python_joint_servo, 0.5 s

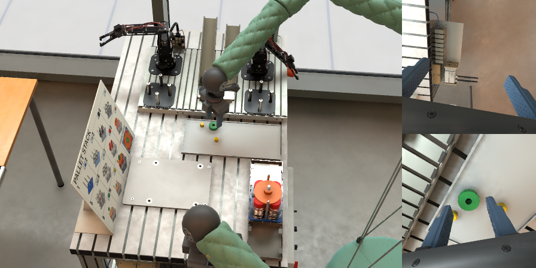R joints 83 41 -109 94 82 -67 4, 797 -215 25, 0 0 -100, -78 63 0, 49. L joints 66 71 -62 110 84 -97 36, 698 482 277, 0 0 -100, 0 100 0, 110. Torso joints 784. Base. Camera 566 1105 1601, 13 -61 -78, -98 -20 0
right.servo_j([1.450, 0.718, -1.900, 1.641, 1.434, -1.167, 0.074])
right.gripper.move(0.049)
left.servo_j([1.145, 1.242, -1.080, 1.915, 1.466, -1.690, 0.632])
left.gripper.move(0.110)
torso.move(0.784)
base.move(0.000, 0.000, 0.000)

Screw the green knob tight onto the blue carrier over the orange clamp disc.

right.servo_j([1.449, 0.713, -1.911, 1.637, 1.429, -1.156, 0.079])
left.servo_j([1.146, 1.242, -1.080, 1.915, 1.467, -1.692, 0.633])
torso.move(0.782)
